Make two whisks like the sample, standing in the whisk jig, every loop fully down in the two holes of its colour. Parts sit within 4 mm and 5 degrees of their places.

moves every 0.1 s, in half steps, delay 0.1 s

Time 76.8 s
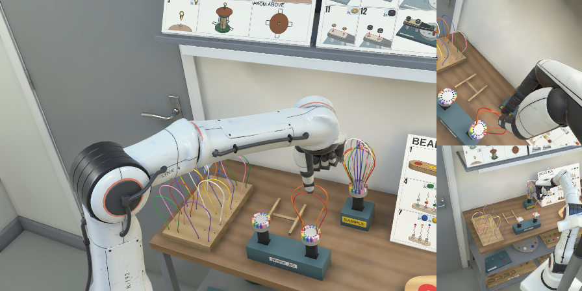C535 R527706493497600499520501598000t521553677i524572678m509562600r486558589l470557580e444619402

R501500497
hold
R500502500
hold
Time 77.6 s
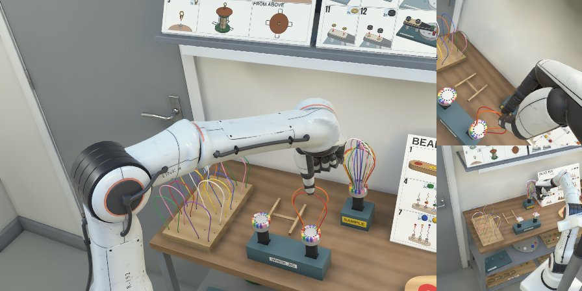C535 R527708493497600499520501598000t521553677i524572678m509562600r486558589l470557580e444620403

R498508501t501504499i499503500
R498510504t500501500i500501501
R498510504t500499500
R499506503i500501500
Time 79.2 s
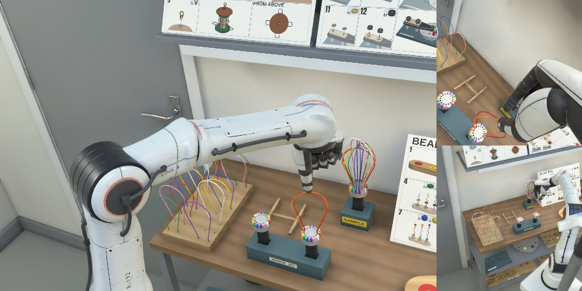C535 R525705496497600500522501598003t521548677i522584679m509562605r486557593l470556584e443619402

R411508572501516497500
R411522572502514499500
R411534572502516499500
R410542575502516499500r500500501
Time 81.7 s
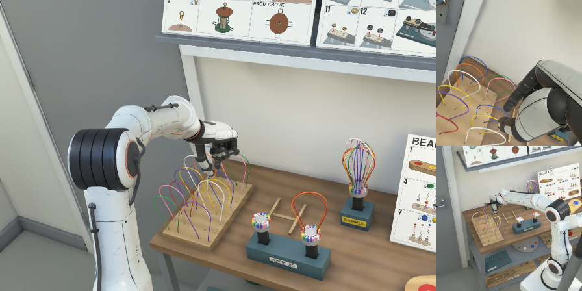C535 R465729546500600500555500584003t521549677i522584679m509562605r486557594l470555585e437623421

R497520492
R496526493
R498524497
R501524497
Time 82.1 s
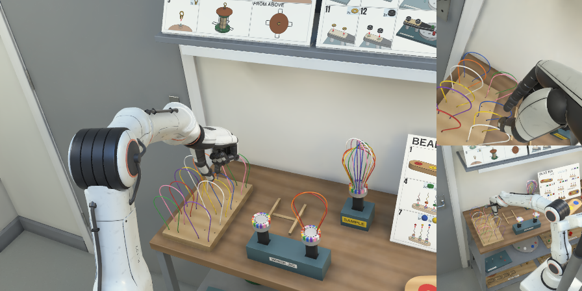C535 R464733546500600500555500584003t521549677i522584679m509562605r486557594l470555585e437623422

R501524497
R501518497
R501512497
R501506497
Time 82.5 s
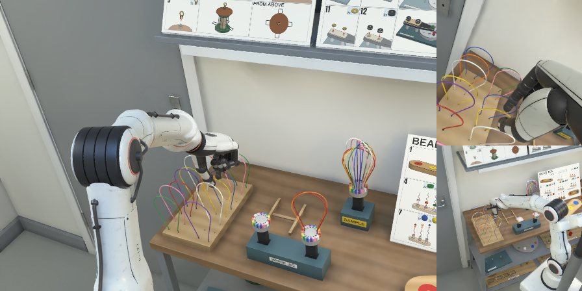C535 R464738545500600500554500584003t521549677i522584679m509562605r486557594l470555585e438624424

hold
hold
Rt500504500i500496500
Rt500506500i501493500
Rt500506500i501493500
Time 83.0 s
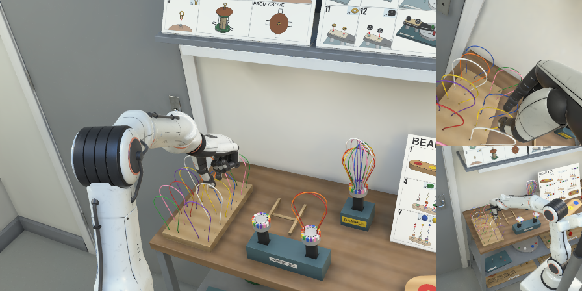C535 R464739545500600500555500584002t521549677i522583679m509562605r486557594l470555585e438624425

Rt500506499i501493499
Rt500506499
Rt500503499i500496499m500500499r499500499l500500499
Rm500500497r499501497l500500498
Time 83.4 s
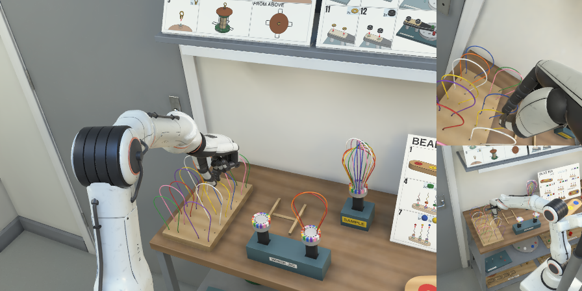C535 R464739545500600500555500584000t521556677i523576679m509562605r486557594l470555585e438624425

Ri501496499m500500496r500501496l500501497
Rt501502499
hold
Rm500500498r500500498l501500499
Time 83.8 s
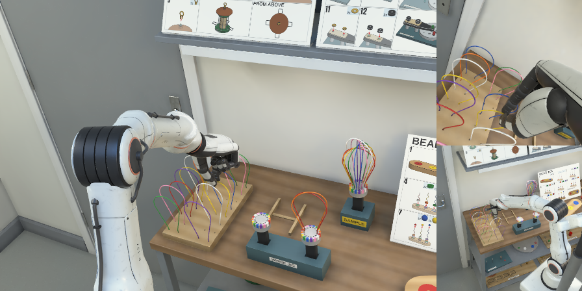C535 R464739545500600500555500584000t521555677i524575679m509562601r486558590l470556582e438624425

hold
hold
R500496496
R500494496
R501492497
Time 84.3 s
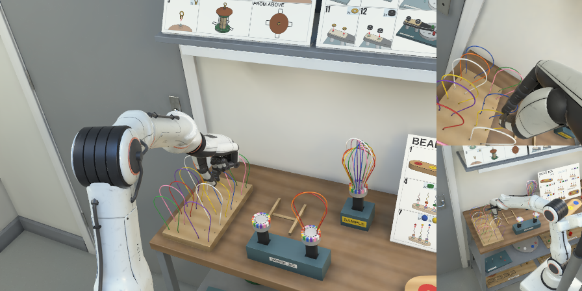C535 R464739545500600500555500584000t521555677i524575679m509562600r486557589l470556581e438624425

R499486498
R499478498
R501470497
R502462496
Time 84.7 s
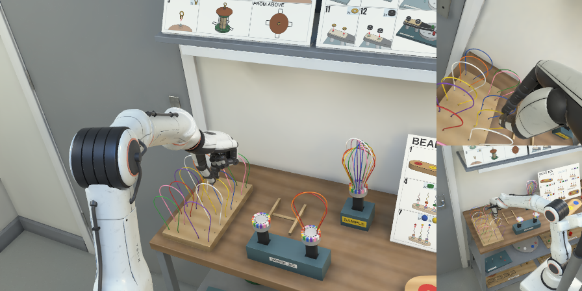C535 R464735545500600500554500584000t521555677i524575679m509562600r486557589l470556581e437623423

R506458494
R514454492
R527444483
R540432477
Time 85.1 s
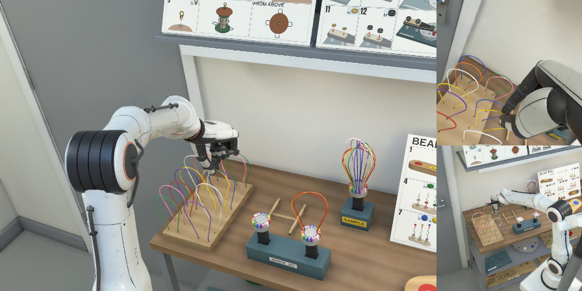C535 R466726544500600500555500584000t521555677i524575679m509562600r486557589l470556581e437622419

R550416471
R555406468
R557402467
R559404466498496501500
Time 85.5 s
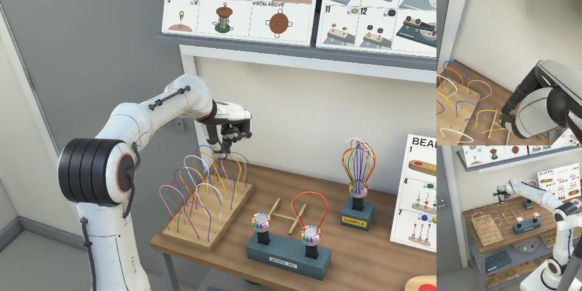C535 R477708538500600501555499584000t521555677i524575679m509562600r486557589l470556581e437620410

R560414460498488501500
R560426456499480498500
R549448458499476498500
R534466464500474500500
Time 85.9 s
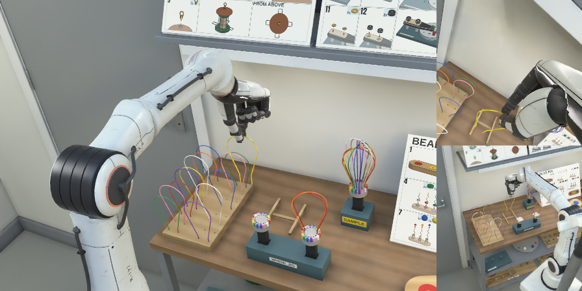C535 R490690530500600501545499589000t521555677i524575679m509562600r486557589l470556581e437619403

R530474469498474501500
R532474468497476499500
R532476468499476498500
R529476468500474500500
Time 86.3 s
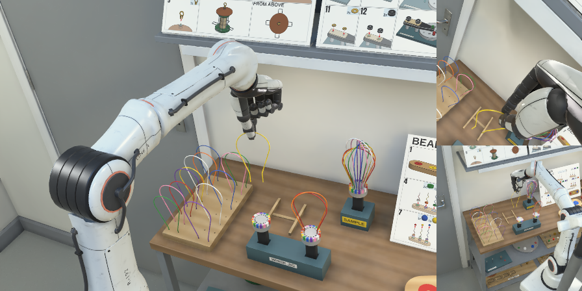C535 R497684523500600500527500596000t521555677i524575679m509562600r486557589l470556581e437619402

R529474468498474501500
R534472464498474501500
R545466455498466501500
R557456444498456501500
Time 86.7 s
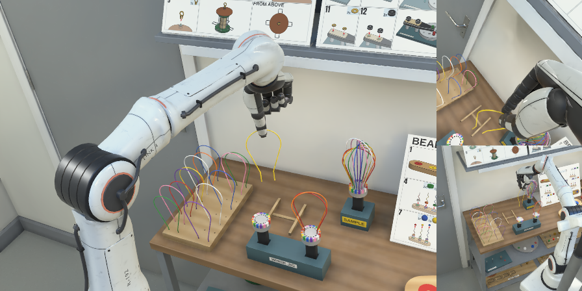C535 R504679516500600500506500600000t521555677i524575679m509562600r486557589l470556581e439619402

R561452439498452501500
R559456440498452501500
R548470452497460502500
R540484459497468502500
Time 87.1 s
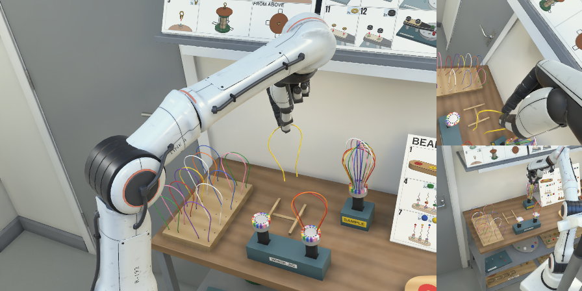C535 R516668503501600502471498596000t521555677i524575679m509562600r486557589l470556581e449621408

R535496462496476500500
R535504462496484500500
R532508468495490503500
R523510476497492502500
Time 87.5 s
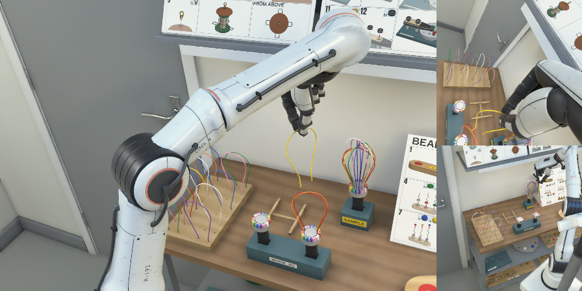C535 R524668495500600502456499590000t521555677i524575679m509562600r486557589l470556581e457623411

R514508484496494500500
R507506489
R501502494497498499500
hold
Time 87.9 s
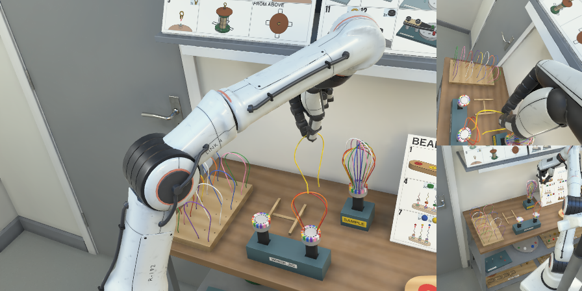C535 R528669492500600500453500588000t521555677i524575679m509562600r486557589l470556581e461625412

hold
R499500498
hold
hold
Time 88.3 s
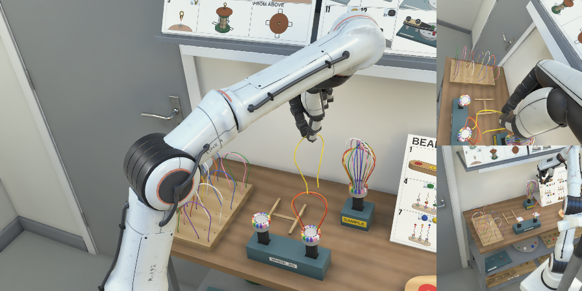C535 R528669492500600500452500588000t521555677i524575679m509562600r486557589l470556581e462625413

hold
hold
hold
R496500500
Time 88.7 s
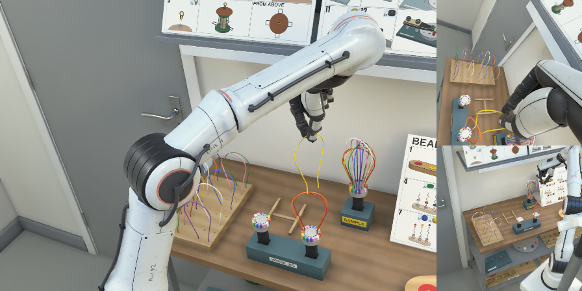C535 R528669492500600500452500588000t521555677i524575679m509562600r486557589l470556581e462625413

hold
hold
hold
R497500499503500501500
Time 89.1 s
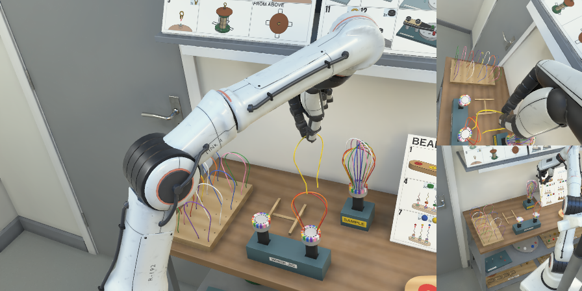C535 R527669493500600499452500588000t521555677i524575679m509562600r486557589l470556581e461625413

R497502502
R497504502502500503500
R497506502502500503500
R498506501
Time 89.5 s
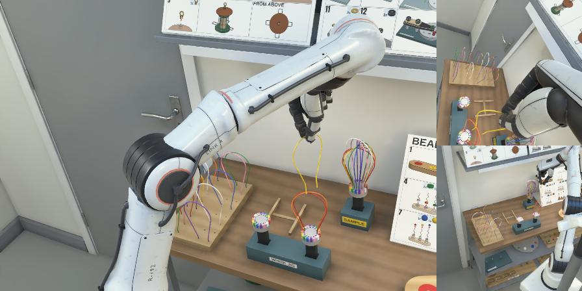C535 R527670493498600501452498588000t521555677i524575679m509562600r486557589l470556581e461625412

R496504500503500501500
R496504500504500502500
R497506502
R498514501
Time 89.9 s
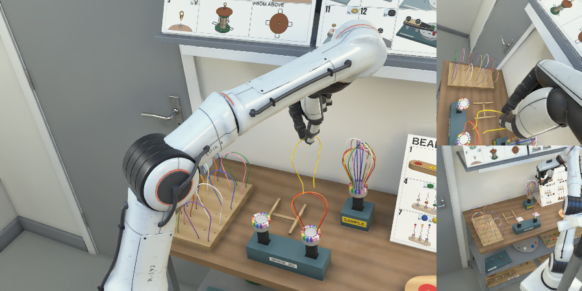C535 R526672494497600503452496588000t521555677i524575679m509562600r486557589l470556581e461625412

R497520499
R497524499
R499526498
R499536498500506500500
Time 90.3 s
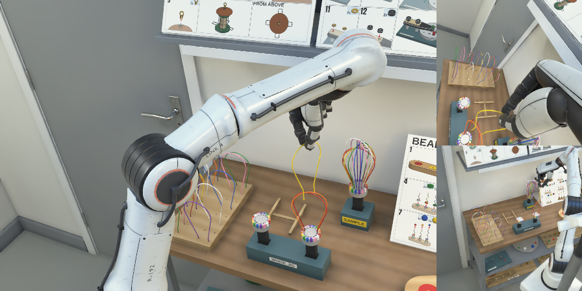C535 R526677494496600503452496588000t521555677i524575679m509562600r486557589l470556581e461625412

R498546497502514499500
R497558495502520499500
R499564494502526499500
R499566494500528500500
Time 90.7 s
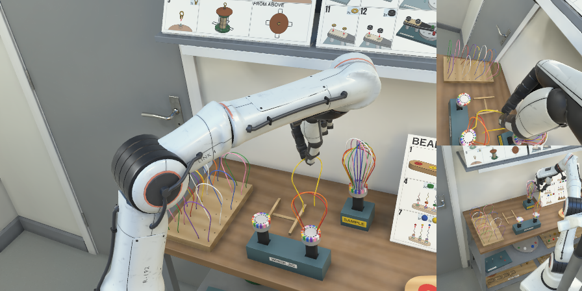C535 R526688494497600503463496593000t521555677i524575679m509562600r486557589l470556581e458623410

R499560494502526499500
R497550495502518499500
R498538497501508497500
R499526498
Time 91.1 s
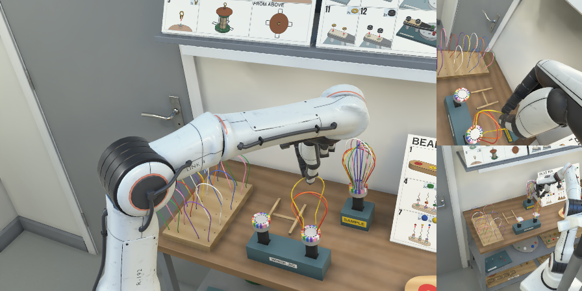C535 R526701493497600504478496597000t521555677i524575679m509562600r486557589l470556581e453621407

R499518498
hold
hold
hold
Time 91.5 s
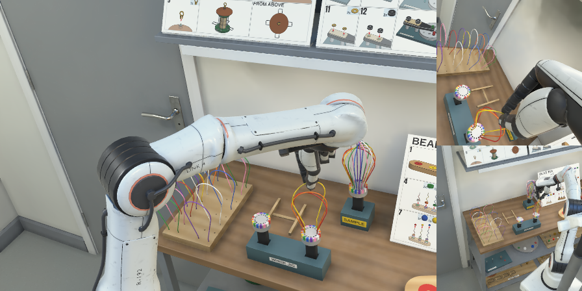C535 R526704493498600504478496597000t521555677i524575679m509562600r486557589l470556581e453621407

hold
hold
hold
hold
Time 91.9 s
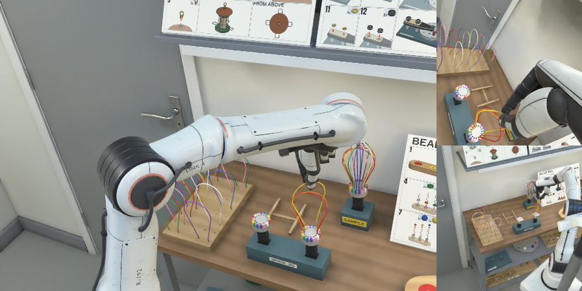C535 R526704493498600504478496597000t521555677i524575679m509562600r486557589l470556581e453621407

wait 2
R497500499
R497502499
R497502502
R497502502
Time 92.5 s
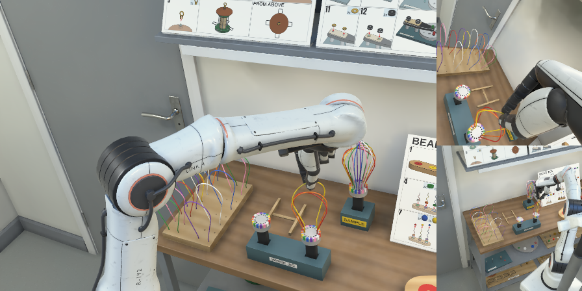C535 R526704493498600504478496597000t521555677i524575679m509562600r486557589l470556581e453621407

hold
R497502499
R497502499
R497504499
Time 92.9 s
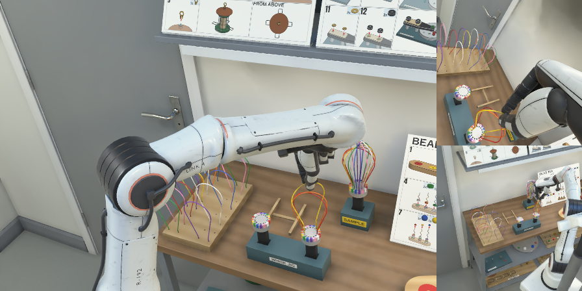C535 R526705493498600504478496597000t521555677i524575679m509562600r486557589l470556581e453621407

R497506499
R499506498
R500508500
R498510501
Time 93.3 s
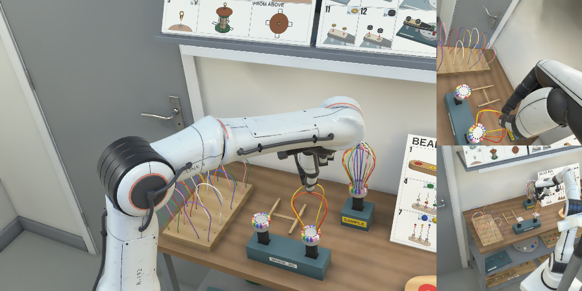C535 R526706493498600504478496597000t521555677i524575679m509562600r486557589l470556581e453621407

R497510499
R497508499i500498499
R498508501t500501500i500499500
R498510504t500499500i500501500
